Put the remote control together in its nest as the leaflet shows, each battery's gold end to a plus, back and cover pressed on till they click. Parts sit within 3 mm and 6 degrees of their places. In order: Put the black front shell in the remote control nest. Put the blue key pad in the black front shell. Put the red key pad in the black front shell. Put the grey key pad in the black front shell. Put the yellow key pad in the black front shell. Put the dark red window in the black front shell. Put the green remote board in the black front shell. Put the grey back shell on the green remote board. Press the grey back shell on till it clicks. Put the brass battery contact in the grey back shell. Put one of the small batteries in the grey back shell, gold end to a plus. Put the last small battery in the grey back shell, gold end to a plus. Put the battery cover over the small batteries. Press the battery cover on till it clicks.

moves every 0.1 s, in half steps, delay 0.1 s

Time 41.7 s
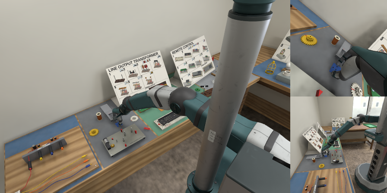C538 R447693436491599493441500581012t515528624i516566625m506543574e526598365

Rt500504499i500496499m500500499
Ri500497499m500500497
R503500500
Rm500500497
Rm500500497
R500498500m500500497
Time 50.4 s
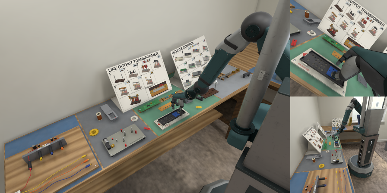C538 R535683449485598490444500583015t515526625i515568626m507543574e592553406

R500500500
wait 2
R489484500501496499500t500498500i500501500
R473470498504490496500
R453472495507480493500
R438482496507474490500
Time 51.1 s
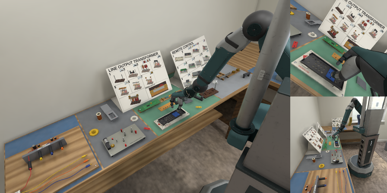C538 R532680449486599490441500581016t515525625i515568626m507543574e592552404

R431488495509472489500
R436490492507474490500
R462492492506484494500
hold
hold
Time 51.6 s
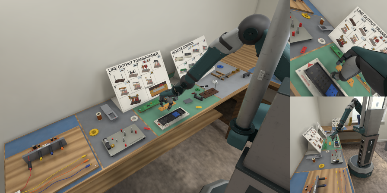C538 R518676448496600495426500567017t515524625i515569626m507543574e588555402

hold
R499500499 B502500504
B509500514
B518500530
B528501546
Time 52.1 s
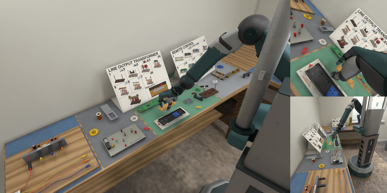C538 R517676447496600495425500566017t515524625i515569626m507543574e588555402

R500500500 B536502559
B542503568
R499500499 B545503573
B546503574
B545503572
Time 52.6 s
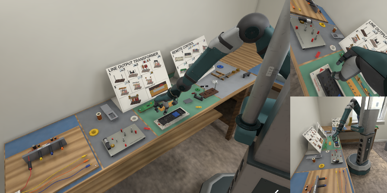C538 R510676437497600494412500548017t515524625i515569626m507543574e589555407

B541503567
B535502557
R501500499 B528501543
B519501528
R501498501 B509500514
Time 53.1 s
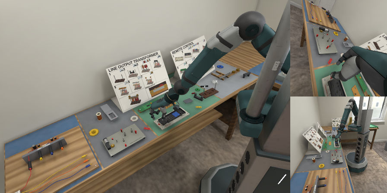C538 R506676425498600494404500528017t515524625i515569626m507543574e589555413

R500500500
R500500500
hold
hold
hold
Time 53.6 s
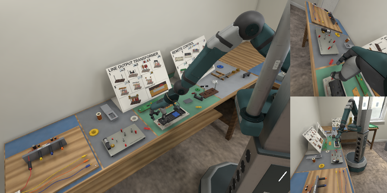C538 R506676424498600494403500526017t515524625i515569626m507543574e589555414

R477504503
R455508508
R439512512
R439514515
R450522509
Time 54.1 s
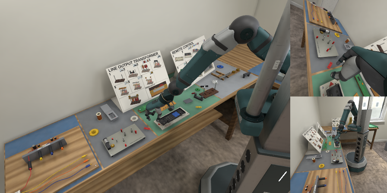C538 R498678425499600494403500526017t515524625i515569626m507543574e585559415

R465532504
R479538498
R492534497
R499522499
hold
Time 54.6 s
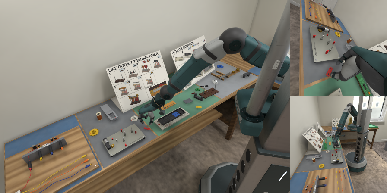C538 R490686426499600494403501526017t515524625i515569626m507543574e579569416

hold
hold
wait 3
R501510496500500500500
R500522494
R500526494
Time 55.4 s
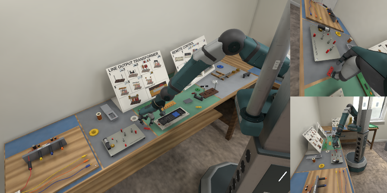C538 R490687426498600494403500526017t515524625i515569626m507543574e578570416

R501522496
R503520497
R501516499
R499508499
hold
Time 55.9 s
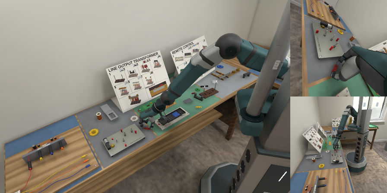C538 R490693425499600493403500525017t515524625i515569626m507543574e576574416

R500500500
hold
hold
hold
hold
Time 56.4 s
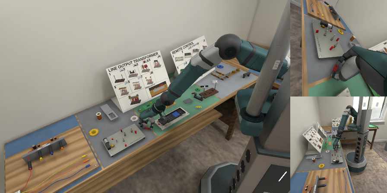C538 R490694425498600493403500525017t515524625i515569626m507543574e576574416

Rt500507500i500494500
hold
Rt500502499i500498499
R501500499500500500500t501507498i501493498m500500499
Rt501507498i501493498m500500497
R500500500
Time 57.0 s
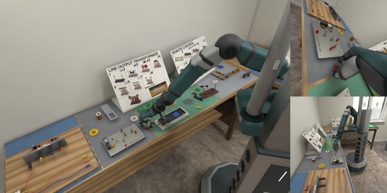C538 R490693425498600493403500525009t515529624i516564625m507543574e576574416

Rm500500497
Rt500506499m500500497
Ri500494499m500500497
R501498501
R501492501m500500497
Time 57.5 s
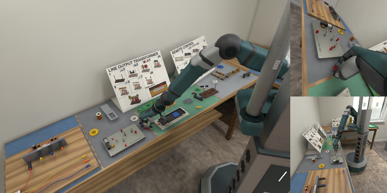C538 R490693425498600493403500525009t515530624i515563625m507544569e576574416

R500482500
R500470500
R500458500
R508452506
R517448514500502500500
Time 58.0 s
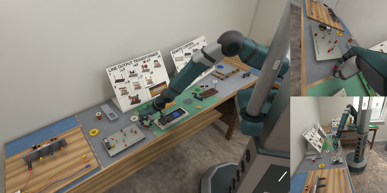C538 R490688425498600493403500525009t515530624i515563626m507544566e578570416

R534454526500506500500
R552466539500508500500
R563478547500510500500
R566484550500512500500
R553490540499510499500
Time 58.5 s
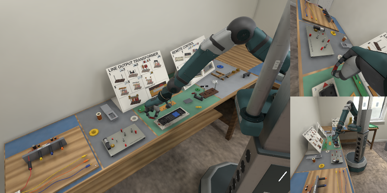C538 R500678433497600494405499531009t515530624i515563626m507544566e586559418

R528496523
R507500507501500499500
hold
hold
B497500497
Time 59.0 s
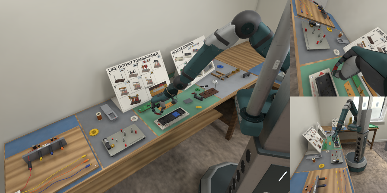C538 R506677438498600494406500534009t515530624i515563626m507544566e589556420

B489500490
B477500478
R501498499 B464501466
B453502455
R501500501 B445503448
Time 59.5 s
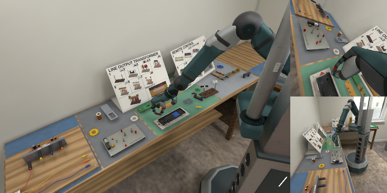C538 R507676437497600494408500539009t515530624i515563626m507544566e589555415

B438503442
B433504439
B431504437
B433504438
B436504442
